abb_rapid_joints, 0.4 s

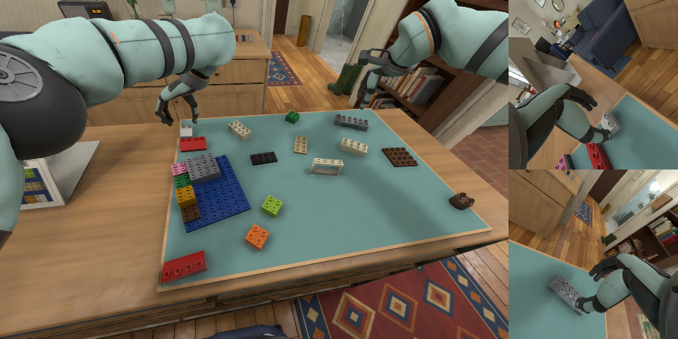R joints 121 82 -97 85 -123 79 -144, 672 -386 95, 0 0 -100, 90 -43 0, 44, tips 13 11 104, 18 68 105, 4 67 105. L joints 129 19 -114 39 150 -130 171, 674 99 55, 0 0 -100, -4 -100 0, 47, tips 13 -9 104, 18 -69 106, 4 -70 105. Torso joints 107. Base. Head -9 32. Camera 251 -15 347, 63 -13 -77, -14 -99 5
T_ROB_R: MoveAbsJ [121.4,81.9,-96.6,85.0,-123.5,79.2,-143.8], vmax, fine, tool0;
T_ROB_R: g_MoveTo 44.3;
T_ROB_R: Set_thumb [12.9,10.7,104.3];
T_ROB_R: Set_index [18.3,67.9,104.9];
T_ROB_R: Set_middle [3.6,67.3,105.2];
T_ROB_L: MoveAbsJ [128.7,19.4,-114.1,39.3,150.3,-130.4,171.3], vmax, fine, tool0;
T_ROB_L: g_MoveTo 47.5;
T_ROB_L: Set_thumb [12.5,-9.3,104.3];
T_ROB_L: Set_index [17.7,-68.8,105.6];
T_ROB_L: Set_middle [3.6,-70.0,105.3];
Set_torso [106.9];
Set_base [0.0,0.0,0.0];
Set_head [-8.5,31.6];

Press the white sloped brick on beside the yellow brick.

T_ROB_R: g_MoveTo 45.0;
T_ROB_R: Set_thumb [13.0,10.6,104.3];
T_ROB_R: Set_index [18.2,67.9,104.8];
T_ROB_L: MoveAbsJ [128.4,19.4,-113.9,39.9,149.5,-129.6,170.9], vmax, fine, tool0;
T_ROB_L: g_MoveTo 47.2;
T_ROB_L: Set_thumb [12.3,-9.4,104.2];
T_ROB_L: Set_index [17.7,-68.9,105.6];
T_ROB_L: Set_middle [3.6,-69.8,105.3];
